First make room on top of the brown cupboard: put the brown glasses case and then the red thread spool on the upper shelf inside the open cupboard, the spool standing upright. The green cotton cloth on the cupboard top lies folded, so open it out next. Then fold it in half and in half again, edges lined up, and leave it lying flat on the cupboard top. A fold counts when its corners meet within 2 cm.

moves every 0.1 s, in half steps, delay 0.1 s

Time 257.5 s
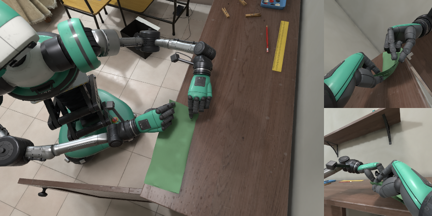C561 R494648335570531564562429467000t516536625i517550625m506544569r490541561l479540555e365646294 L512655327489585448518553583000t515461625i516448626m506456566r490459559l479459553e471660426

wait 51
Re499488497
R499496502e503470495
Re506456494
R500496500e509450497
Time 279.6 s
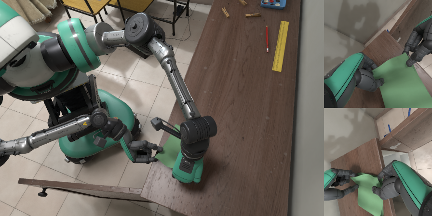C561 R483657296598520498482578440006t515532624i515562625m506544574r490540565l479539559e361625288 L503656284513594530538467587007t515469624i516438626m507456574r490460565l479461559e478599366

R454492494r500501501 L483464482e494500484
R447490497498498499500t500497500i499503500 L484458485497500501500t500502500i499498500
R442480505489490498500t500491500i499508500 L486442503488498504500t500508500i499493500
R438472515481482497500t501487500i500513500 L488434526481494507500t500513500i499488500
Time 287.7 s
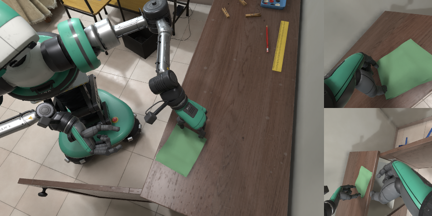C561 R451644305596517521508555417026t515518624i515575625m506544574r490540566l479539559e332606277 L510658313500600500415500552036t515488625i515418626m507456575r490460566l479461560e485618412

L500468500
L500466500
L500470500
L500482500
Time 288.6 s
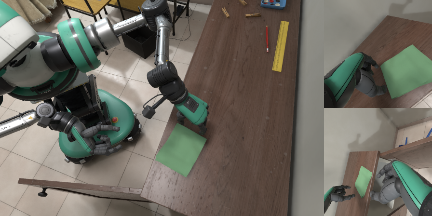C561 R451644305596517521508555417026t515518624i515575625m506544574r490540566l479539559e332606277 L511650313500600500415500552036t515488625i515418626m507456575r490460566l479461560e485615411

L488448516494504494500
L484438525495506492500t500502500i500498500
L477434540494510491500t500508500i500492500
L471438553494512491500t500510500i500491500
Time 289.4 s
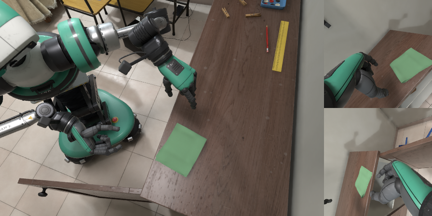C561 R451644305596517521509555417026t515518624i515575625m506544574r490540566l479539559e332606277 L502628329511599490423515562050t515498625i515409626m507456575r490460566l479461560e483632419

L476470544498510496500
L485478531499506497500
L492490516
L497498505500502500500
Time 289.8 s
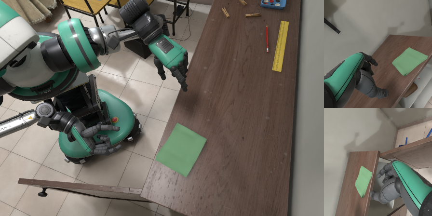C561 R451644305596517521509555417026t515518624i515575625m506544574r490540566l479539559e332606277 L497621339515598486429521567050t515498625i515409626m507456575r490460566l479461560e482639421

hold
hold
hold
hold
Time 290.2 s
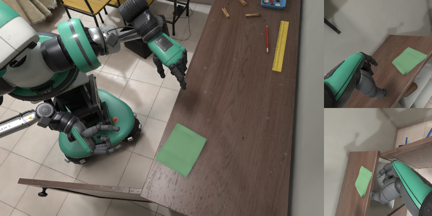C561 R451644305596517521508555417026t515518624i515575625m506544574r490540566l479539559e332606277 L497621339515598485429521568050t515498625i515409626m507456575r490460566l479461560e481640421

hold
hold
hold
hold
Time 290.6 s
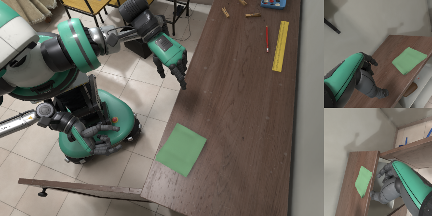C561 R451644305596517521508555417026t515518624i515575625m506544574r490540566l479539559e332606277 L497621339515598485429521568050t515498625i515409626m507456575r490460566l479461560e481640421

hold
hold
hold
hold
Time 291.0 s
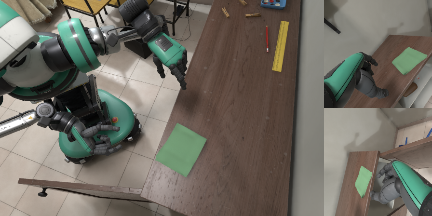C561 R451644305596517521508555417026t515518624i515575625m506544574r490540566l479539559e332606277 L497621339515598485429521568050t515498625i515409626m507456575r490460566l479461560e481640421

done
